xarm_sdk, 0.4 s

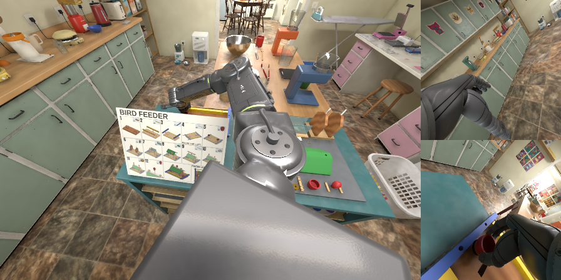R 529 -528 55, -10 -6 -99, 57 -82 -1, 32, tips 12 15 105, 20 60 106, 5 60 105, -9 36 47, -18 35 43. L 532 172 236, 25 -7 -97, -93 25 -26, 81, tips 13 10 103, 18 -89 104, 3 -90 105, -11 -90 102, -24 -88 86. Base. Head -60 52. Camera 91 -66 601, 31 -53 -79, -87 -50 0
right.set_servo_cartesian([528.9, -528.5, 54.6, -179.3, 6.8, 34.6])
right.set_gripper_position(341)
right.move_thumb(12.4, 15.4, 104.5)
right.move_index(20.0, 60.3, 105.7)
right.move_middle(5.2, 60.4, 104.9)
right.move_ring(-8.9, 35.8, 46.8)
right.move_little(-18.3, 35.0, 42.7)
left.set_servo_cartesian([532.2, 171.6, 236.2, -165.0, 0.1, -105.0])
left.set_gripper_position(850)
left.move_thumb(12.7, 10.3, 103.3)
left.move_index(17.7, -89.0, 104.2)
left.move_middle(3.3, -89.5, 105.2)
left.move_ring(-10.5, -90.1, 102.1)
left.move_little(-23.7, -87.9, 85.7)
base.move(0.0, 0.0, 0.0)
head.move(-59.9, 52.0)

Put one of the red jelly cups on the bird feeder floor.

right.set_servo_cartesian([530.0, -529.1, 50.9, -179.4, 6.7, 34.7])
right.set_gripper_position(185)
right.move_thumb(14.2, 33.8, 100.5)
right.move_index(18.7, 50.4, 103.6)
right.move_middle(5.1, 51.8, 102.2)
right.move_ring(-9.1, 36.0, 46.5)
right.move_little(-17.8, 34.5, 43.1)
left.set_servo_cartesian([532.1, 171.5, 236.3, -165.0, 0.1, -105.0])
base.move(0.0, 0.1, 0.0)
head.move(-59.8, 52.0)
